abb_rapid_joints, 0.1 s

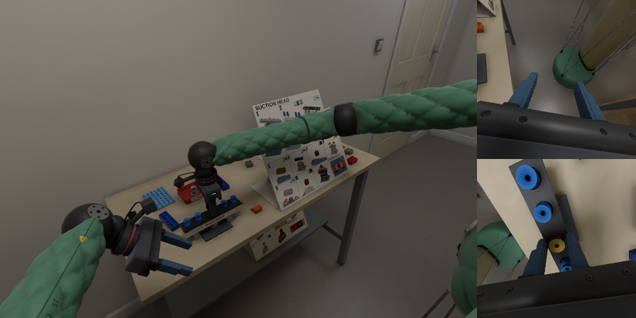R joints 67 7 -84 82 -113 90 -4, 750 207 89, 0 0 -100, 98 -20 0, 32. L joints 28 72 -39 111 -58 86 -92, 559 389 189, -37 -67 -64, -87 49 0, 60. Torso joints 795. Base. Camera 183 506 660, 68 -52 -52, -63 -77 -6
T_ROB_R: MoveAbsJ [67.3,6.7,-83.9,82.2,-113.4,89.8,-4.1], vmax, fine, tool0;
T_ROB_R: g_MoveTo 31.6;
T_ROB_L: MoveAbsJ [28.1,72.3,-39.3,110.8,-58.5,86.0,-91.6], vmax, fine, tool0;
T_ROB_L: g_MoveTo 60.2;
Set_torso [794.7];
Set_base [0.0,0.0,0.0];

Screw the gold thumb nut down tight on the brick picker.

T_ROB_R: MoveAbsJ [69.6,6.8,-86.8,82.0,-110.4,87.7,-29.9], vmax, fine, tool0;
